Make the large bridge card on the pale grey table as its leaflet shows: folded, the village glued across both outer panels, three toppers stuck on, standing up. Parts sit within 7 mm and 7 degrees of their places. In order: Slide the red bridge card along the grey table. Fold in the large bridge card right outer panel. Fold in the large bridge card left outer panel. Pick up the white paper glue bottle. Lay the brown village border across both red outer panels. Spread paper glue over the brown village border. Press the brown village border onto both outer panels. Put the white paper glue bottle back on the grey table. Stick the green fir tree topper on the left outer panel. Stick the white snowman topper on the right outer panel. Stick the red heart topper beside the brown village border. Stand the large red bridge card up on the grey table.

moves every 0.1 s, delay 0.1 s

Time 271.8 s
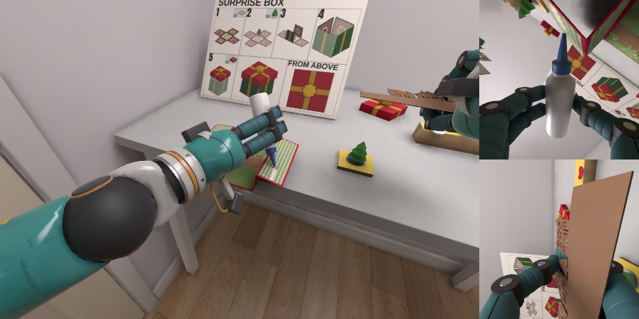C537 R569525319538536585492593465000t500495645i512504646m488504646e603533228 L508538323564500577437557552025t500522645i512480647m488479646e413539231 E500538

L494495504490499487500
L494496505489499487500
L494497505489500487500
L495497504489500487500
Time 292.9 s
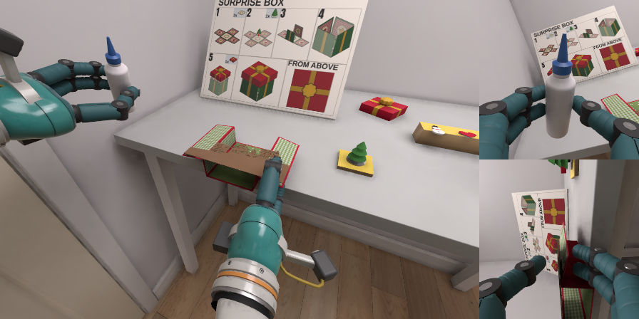C537 R513553308529500596500600500030t500476645i512523647m488523646e567544232 L453525329541509591584534458025t500522645i512480647m488479646e403540209 E500538

hold
Rt500504500i500495500m500496500
hold
Rt500504500i500495500
Rt500504500i500495500m500496500
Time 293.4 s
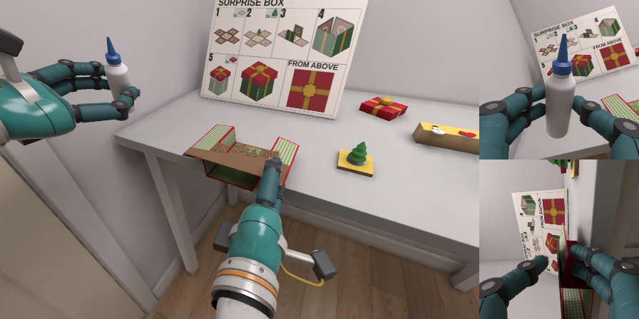C537 R513553308529500596500600500023t500480645i512519647m488520646e567544232 L453525329541509591584534458025t500522645i512480647m488479646e403540209 E500538

Rt500504500i500495500m500496500
Rt500504500i500495500m500496500
Rt500504500i500495500m500496500
Rt500504500i500495500m500496500
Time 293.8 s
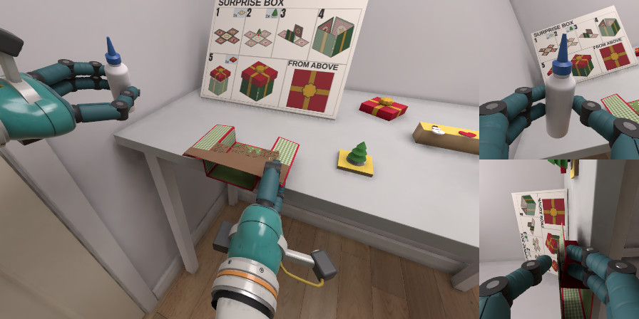C537 R513553308529500596500600500013t500484645i512514647m488515646e567544232 L453525329541509591584534458025t500522645i512480647m488479646e403540209 E500538

Rt500504500i500495500m500496500
Rt500504500i500495500m500496500
Rt500504500i500495500m500496500
Rt500504500i500495499m500496500
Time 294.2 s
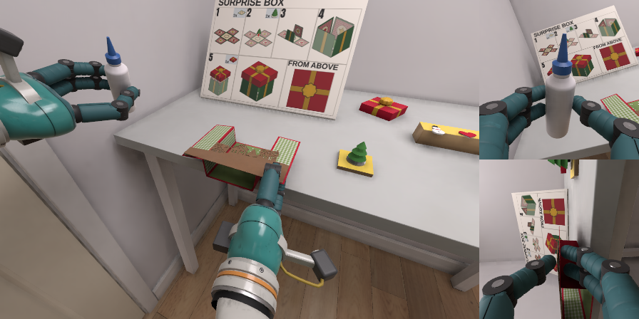C537 R513553308529500596500600500004t500489645i512508647m488511646e567544232 L453525329541509591584534458025t500522645i512480647m488479646e403540209 E500538

Rt500504500i500496499m500496500
Rt500499500i500499500m500496500
Rt500499500m500496500
Rt500502499i500498499m500499500
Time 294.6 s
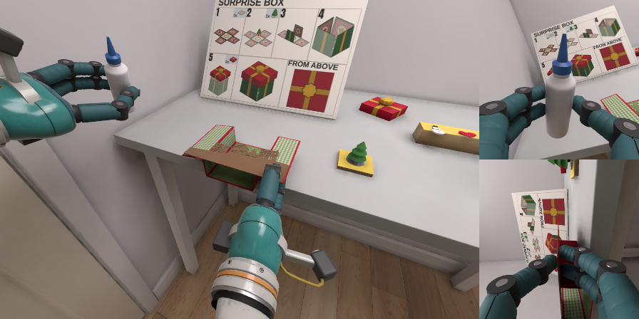C537 R513553308529500596500600500001t500489646i512507647m488507647e567544232 L453525329541509591584534458025t500522645i512480647m488479646e403540209 E500538

Rt500507498i500495498m500498499
Rt500510496i500494497m500497498
Rt500508497m500496498
Ri500493497m500495498
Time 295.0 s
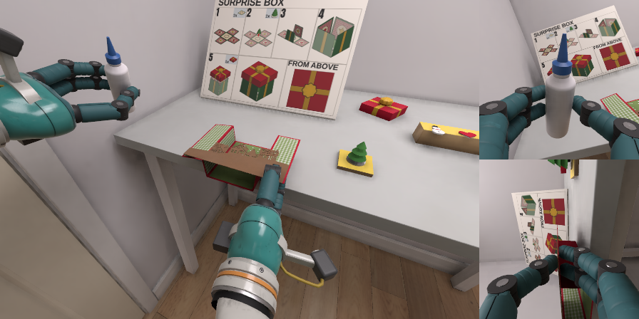C537 R513553308529500596500600500000t500492645i512506647m488507646e567544232 L453525329541509591584534458025t500522645i512480647m488479646e403540209 E500538

hold
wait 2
R499500500
hold
R499500501
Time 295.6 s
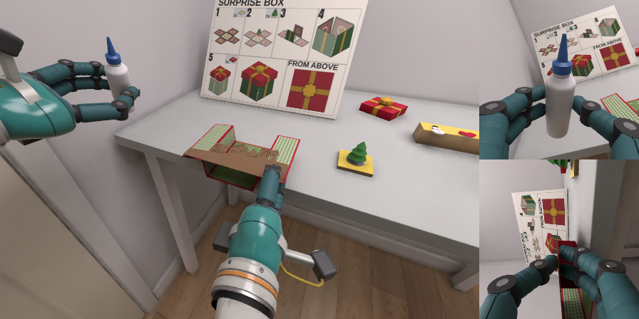C537 R513553308529500596500600500000t500492645i512506646m488507646e567544232 L453525329541509591584534458025t500522645i512480647m488479646e403540209 E500538

hold
hold
hold
hold
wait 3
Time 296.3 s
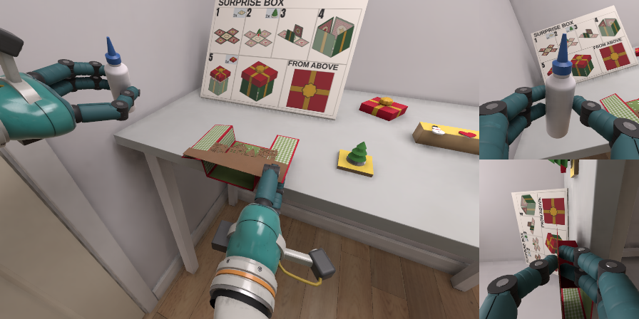C537 R512553308529500596500600500000t500492645i512506646m488507646e567544232 L453525329541509591584534458025t500522645i512480647m488479646e403540209 E500538

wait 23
R499500500
hold
hold
hold
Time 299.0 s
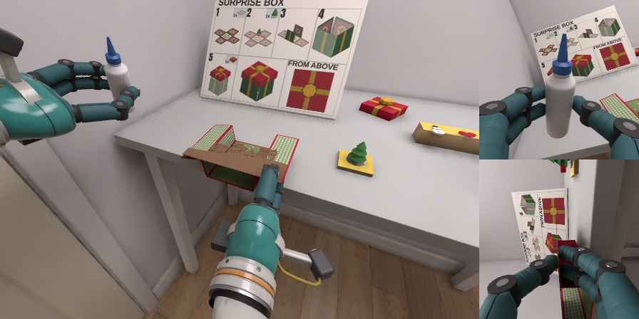C537 R512553308529500596500600500000t500492645i512506646m488507646e567544232 L453525329541509591584534458025t500522645i512480647m488479646e403540209 E500538

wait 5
Rt500503499i500497499m500498499
Rt500499500i500499500m500499500
Rt500498500i500502500m500502500
Rt500497500i500503500m500503500
Rt500497500i500504500m500504500
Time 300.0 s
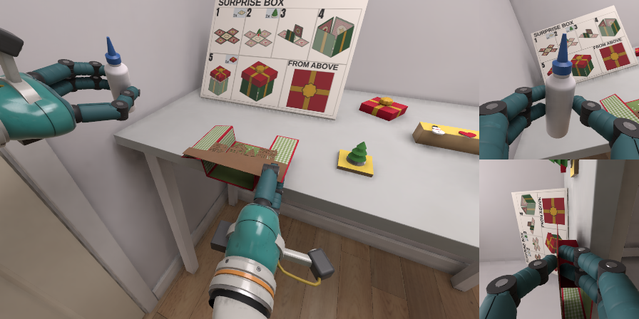C537 R512553308529500596500600500001t500490645i512507647m488508646e567544232 L453525329541509591584534458025t500522645i512480647m488479646e403540209 E500538

Rt500493500i500509500m500508500
Rt500490500i500512500m500511500
Rt500491500m500510500
hold
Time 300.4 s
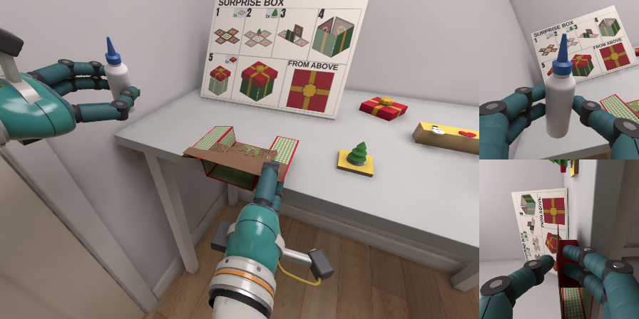C537 R512553308529500596500600500017t500482645i512516647m488516646e567544232 L453525329541509591584534458025t500522645i512480647m488479646e403540209 E500538

hold
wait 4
Rt500503501
hold
hold
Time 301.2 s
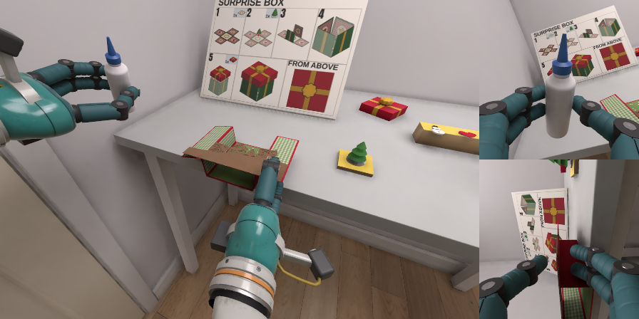C537 R512553308529500596500600500025t500479646i512521647m488521646e567544232 L453525329541509591584534458025t500522645i512480647m488479646e403540209 E500538

Rt500503501
Rt500504500
Rt500504500
Rt500505499
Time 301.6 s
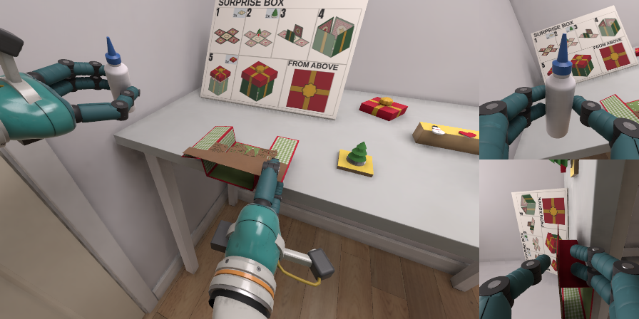C537 R512553308529500596500600500022t500482647i512521647m488521646e567544232 L453525329541509591584534458025t500522645i512480647m488479646e403540209 E500538

Rt500505499
Rt500505499
Rt500504499
hold
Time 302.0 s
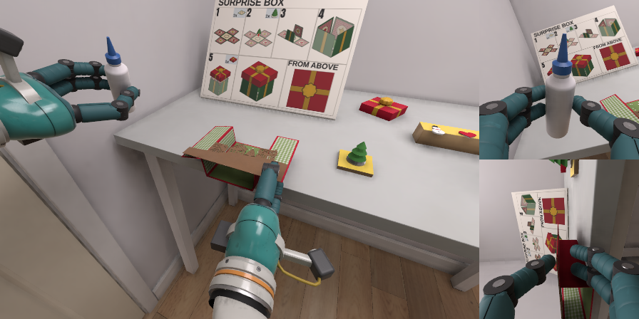C537 R512553308529500596500600500015t500489646i512521647m488521646e567544232 L453525329541509591584534458025t500522645i512480647m488479646e403540209 E500538

Rt500502500
hold
hold
hold
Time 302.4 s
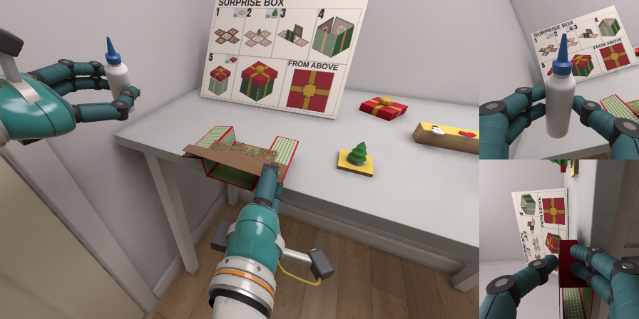C537 R512553308529500596500600500013t500491646i512521647m488521646e567544232 L453525329541509591584534458025t500522645i512480647m488479646e403540209 E500538

hold
hold
R500500501
R499501501
hold
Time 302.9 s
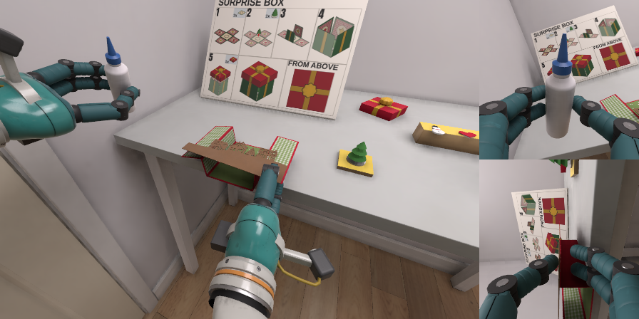C537 R512553308529500596500600500013t500491646i512521647m488521646e567544232 L453525329541509591584534458025t500522645i512480647m488479646e403540209 E500538

R498500501
hold
R498500501
hold
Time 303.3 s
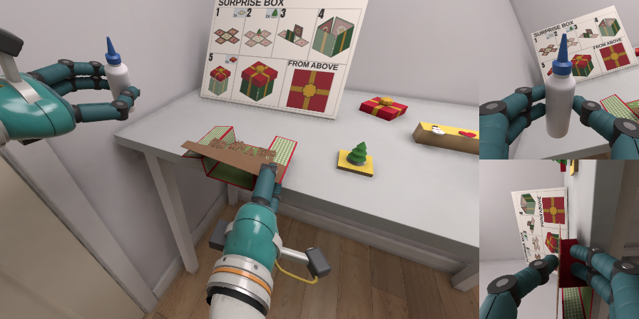C537 R511553309529500596500600500013t500491646i512521647m488521646e566544233 L453525329541509591584534458025t500522645i512480647m488479646e403540209 E500538

hold
R499500500
hold
hold
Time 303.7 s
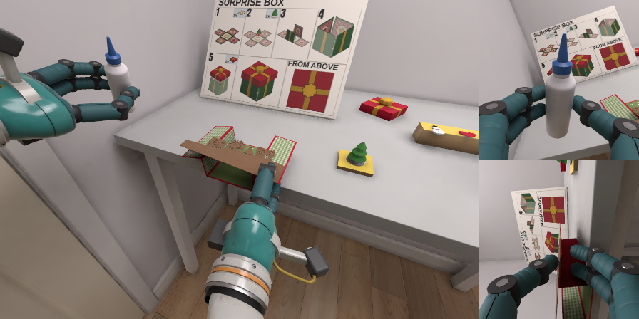C537 R511553309529500596500600500013t500491646i512521647m488521646e565544233 L453525329541509591584534458025t500522645i512480647m488479646e403540209 E500538

hold
Rt500485500i500502500m500502500
hold
hold
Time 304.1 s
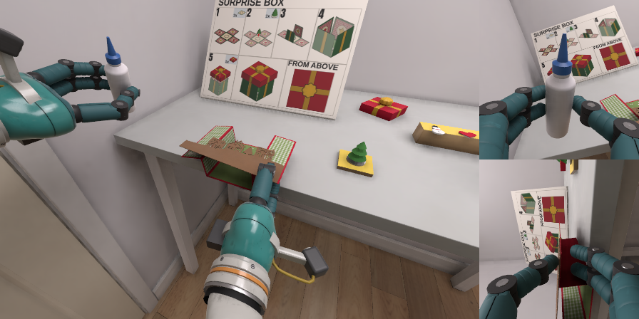C537 R511553309529500596500600500020t500485646i512521647m488521646e565544233 L453525329541509591584534458025t500522645i512480647m488479646e403540209 E500538

hold
hold
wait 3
R500500499
R499500498
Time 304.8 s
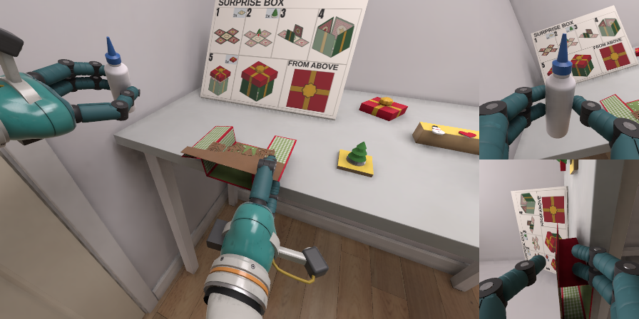C537 R511553309529500596500600500030t500476646i512523647m488523646e565544233 L453525329541509591584534458025t500522645i512480647m488479646e403540209 E500538

R498500495
R497500493
R497500491
R497499489
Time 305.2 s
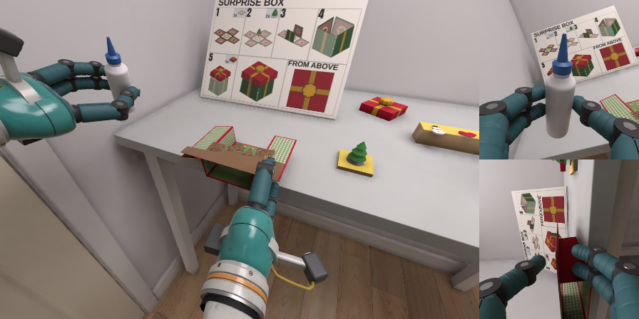C537 R510553307529500596500600500030t500476646i512523647m488523646e565544231 L453525329541509591584534458025t500522645i512480647m488479646e403540209 E500538

R496499488
R496500490
R497500493
R498500494
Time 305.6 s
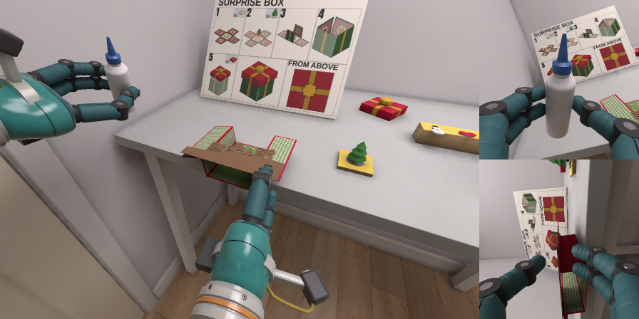C537 R509553302529500596500600500030t500476646i512523647m488523646e564545229 L453525329541509591584534458025t500522645i512480647m488479646e403540209 E500538

R497500497
R494500500500499500500
R490500503499498500500
R485501505499497500500
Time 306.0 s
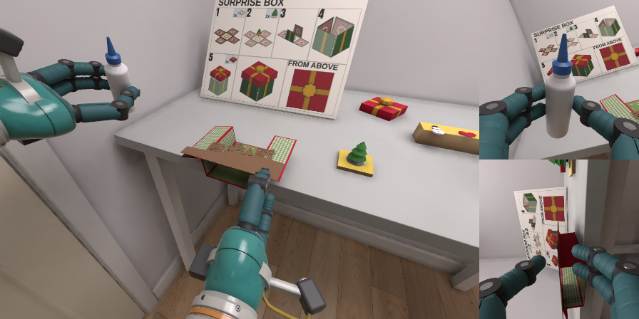C537 R507553301528500596500600500030t500476646i512523647m488523646e562545229 L453525329541509591584534458025t500522645i512480647m488479646e403540209 E500538

R481501507499496500500
R478500508498496501500
R477500509498495501500
R477500510499495500500
